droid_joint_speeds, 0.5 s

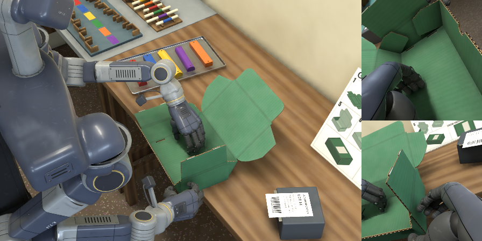R joints 17 -48 5 124 72 -42 -15, 310 -130 55, 37 76 -53, 90 -44 0, 39, tips 15 19 125, 21 72 125, 4 75 125, -13 75 122, -28 77 109. L joints 40 45 -80 89 71 -70 -49, 428 36 17, 1 0 -100, -4 100 0, 58, tips 15 -9 124, 21 -82 125, 4 -83 125, -12 -85 122, -27 -87 109. Torso joints 594. Base. Camera -173 -942 1259, 37 61 -70, 84 -54 -3

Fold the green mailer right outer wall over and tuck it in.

[-0.02, 0.10, -0.07, -0.01, -0.21, 0.07, 0.25, 0.59, 0.000, 0.000, 0.000, -0.001, 0.003, 0.000, 0.000, 0.000, 0.000, 0.000, 0.000, 0.000, 0.000, 0.000, 0.000, 0.00, 0.00, 0.00, 0.00, 0.00, 0.00, 0.00, 0.39, 0.000, 0.000, 0.000, 0.000, 0.000, 0.000, 0.000, 0.000, 0.000, 0.000, 0.000, 0.000, 0.000, 0.000, 0.000, 0.001, 0.000, 0.000, 0.000]
